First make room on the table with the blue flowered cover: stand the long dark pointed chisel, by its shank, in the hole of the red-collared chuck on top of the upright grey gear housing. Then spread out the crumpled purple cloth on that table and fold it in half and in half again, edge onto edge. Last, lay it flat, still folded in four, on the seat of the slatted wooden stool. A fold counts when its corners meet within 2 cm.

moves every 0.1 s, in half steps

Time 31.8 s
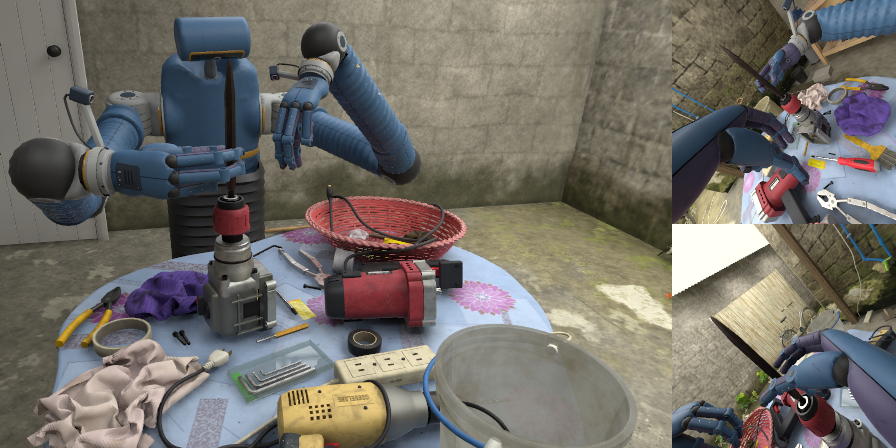C522 R463543424577500564564499423041t515514644i524569642m507569642r491531570e362590513 L484556469496599484523516596045t515489644i523429642m506428642r491469570e547582579

hold
hold
R489496496t500497499i500503500m500502500
R479496486t500495499i500505500m500505500
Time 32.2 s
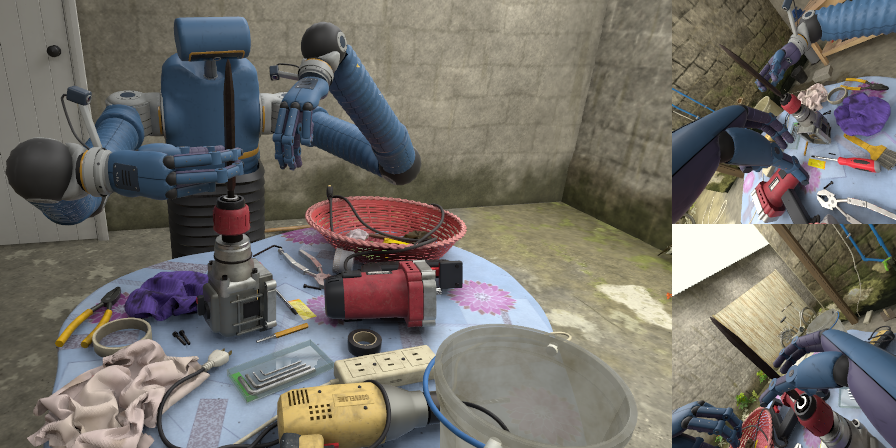C522 R462543423577500564564499423043t515513644i524571642m507571642r491531570e362590513 L484556469496599484523516596045t515489644i523429642m506428642r491469570e547582579

R463496474m500504500
R450494467499502502500
R442494473496506505500
R443498486492514510500t500498500
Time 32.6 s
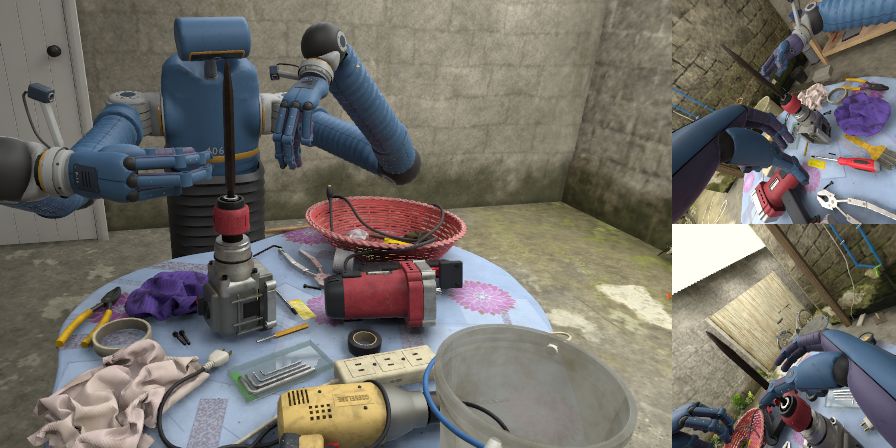C522 R452543417579503562562499421049t515511644i524574642m507574642r491531570e359584512 L484556469496599484523516596045t515489644i523429642m506428642r491469570e547582579

R452508510488522515500
R461514533487528519500
R467518550484532522500e391576514
R469518561480536525500
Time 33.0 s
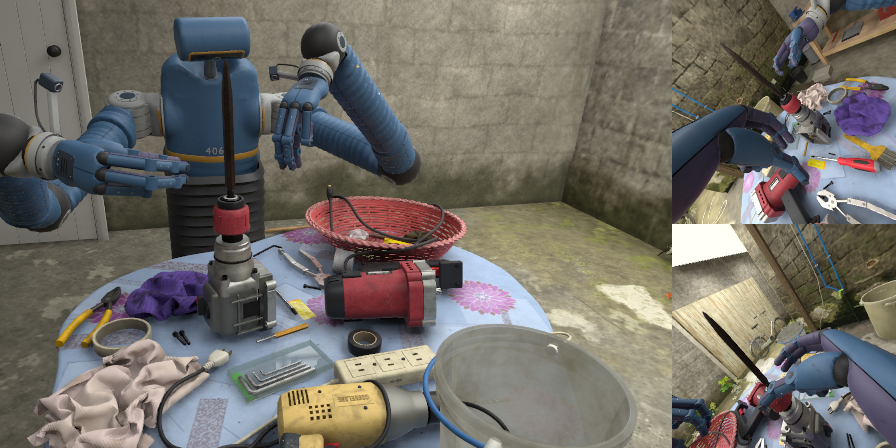C522 R444548423588522541543498410050t515509644i524574642m507574642r491531570e338599514 L484556469496599484523516596045t515489644i523429642m506428642r491469570e547582579

R470522566480536527500
R474526567480536527500 L499498504
R478530562479528529500 L498506506501498504500
R480532556480518533500 L496514511500496511500
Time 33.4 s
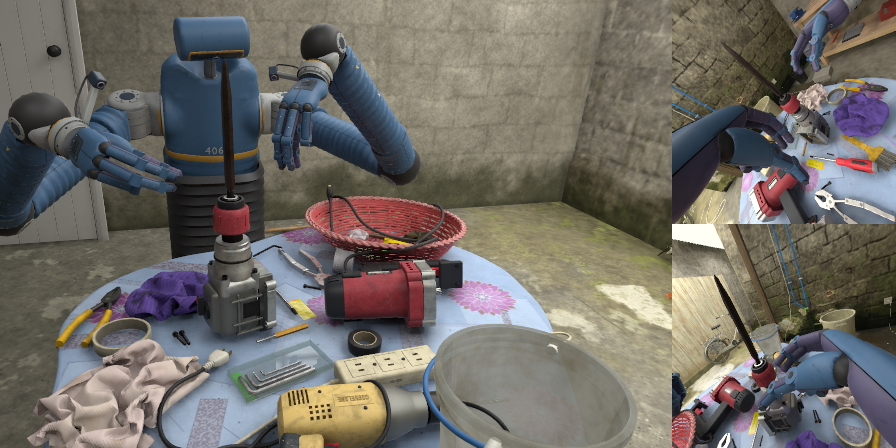C522 R440555433589542517522491403050t515509644i524574642m507574642r491531570e314605519 L484557470495599484522517596045t515489644i523429642m506428642r491469570e548583579

R485540548481506540500 L493524519500494517500
R487546542482496544500 L489532526500492523500
R490548539482490549500 L488538528499490527500
R490548539484488550500e484464496 L485542529499490527500
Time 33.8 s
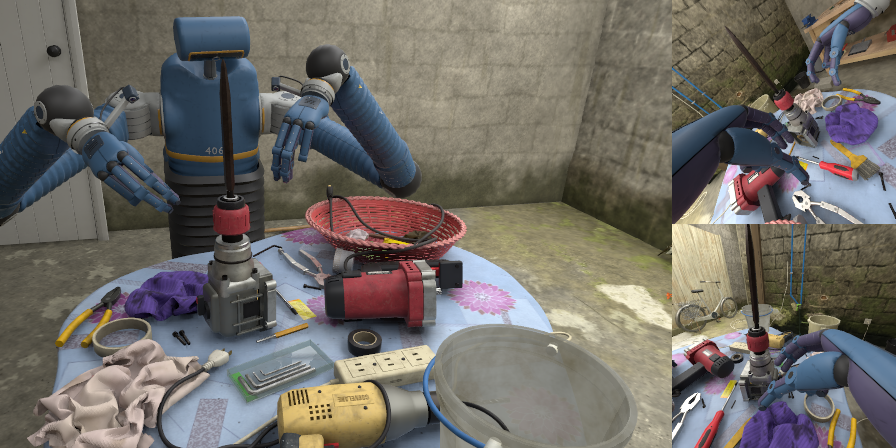C522 R435567442572569508526485405050t515509644i524574642m507574642r491531570e306600520 L480564474481597483514520597045t515489644i523429642m506428642r491469570e550594583

R490548539484488550500 L485540531501490528500
R490550539482488549500 L487540531500490530500
R492554540482488549500 L487542529500490530500
R492554540484488550500 L485544529501490528500
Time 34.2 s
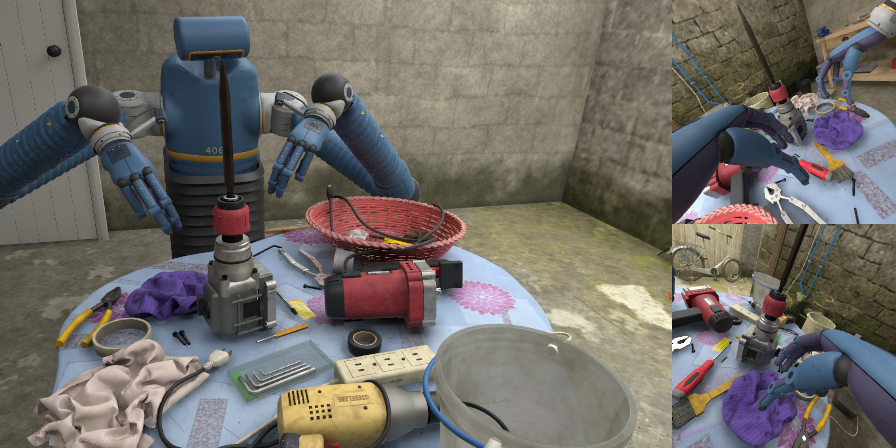C522 R431582451538593502541485410050t515509644i524574642m507574642r491531570e303594519 L476574481460589480500522598045t515489644i523429642m506428642r491469570e552608591

R492552540485490548500 L483540528501490526500
R493550538486490546500e506478494 L486540527499490525500
R495540532488490538500 L487532523499492521500
R496528522490494526500 L492522516501494515500
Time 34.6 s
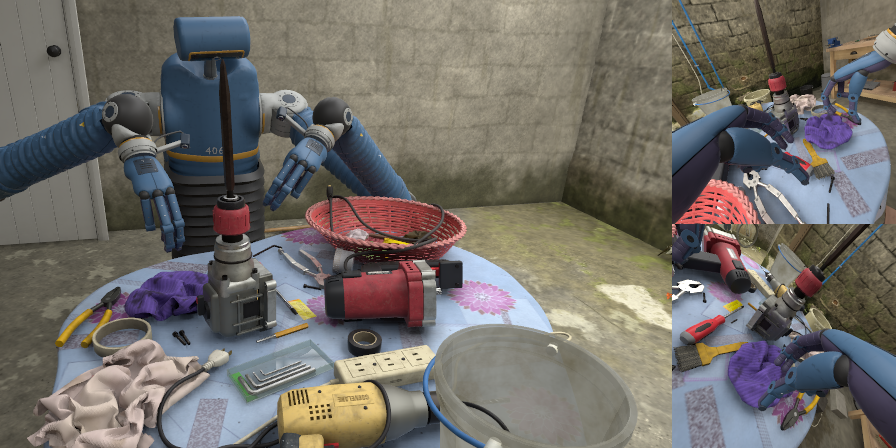C522 R428592457509599494551490414050t515509644i524574642m507574642r491531570e303589518 L472582485447582477490521597045t515489644i523429642m506428642r491469570e552621598

R498512512495496515500 L494510511501498509500
R498504506
hold
hold
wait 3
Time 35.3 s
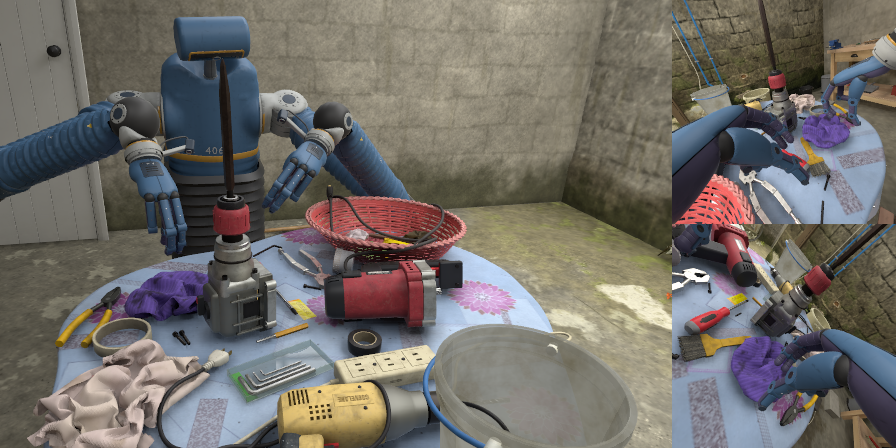C522 R428594458504600493552491415050t515509644i524574642m507574642r491531570e304588518 L472583486445580477489520597045t515489644i523429642m506428642r491469570e552624600

R502498501
L499496502
hold
hold
R499498502
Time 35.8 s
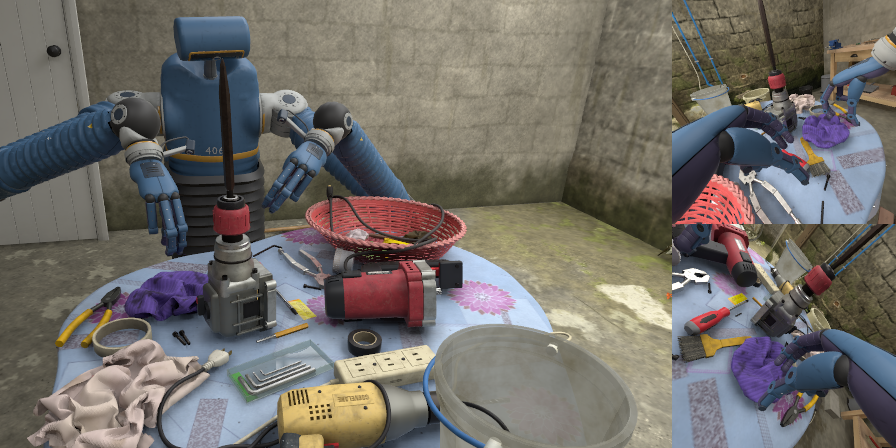C522 R428594458504600493552491415050t515509644i524574642m507574642r491531570e304588518 L472583486445580477489520597045t515489644i523429642m506428642r491469570e552624600

R501508503
R502522501
R503540499
R503552499
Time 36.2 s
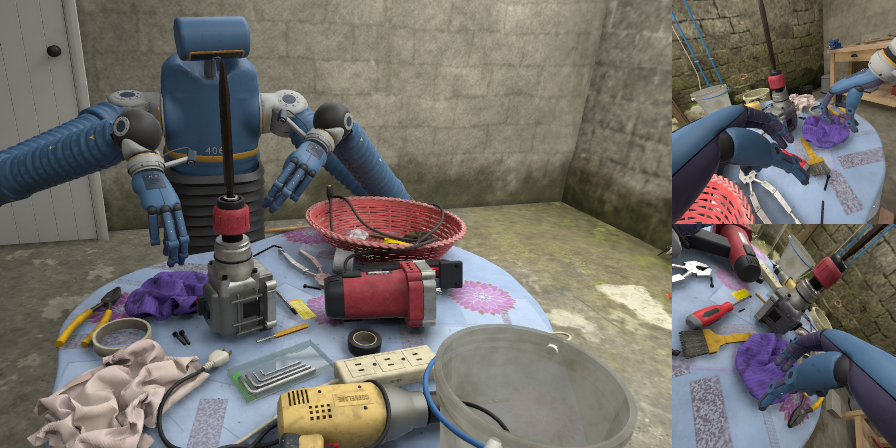C522 R429601457504600493552491415050t515509644i524574642m507574642r491531570e304591518 L472583486445580477489520597045t515489644i523429642m506428642r491469570e552624600

R504552501e498528506
R504544501
R502528501
R499516502
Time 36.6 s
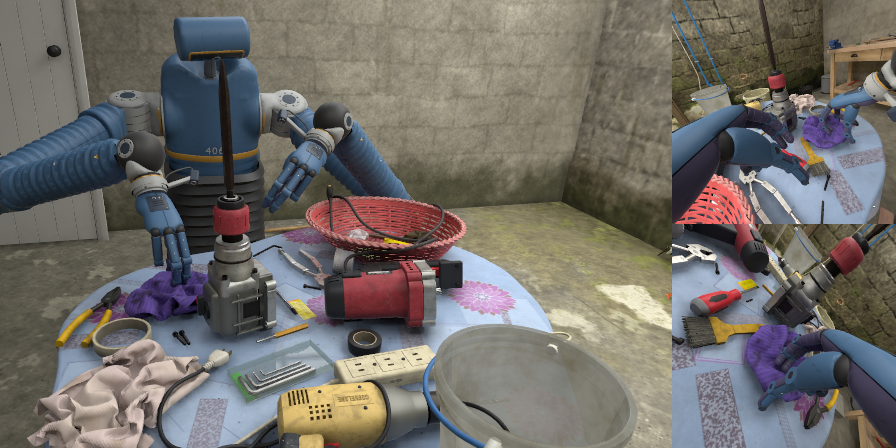C522 R429610457504600493552491415050t515509644i524574642m507574642r491531570e303595519 L472583486445580477489520597045t515489644i523429642m506428642r491469570e552624600

R499506502
hold
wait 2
Rt500503500i500497500m500497500
Rt500505500i500496500m500495500
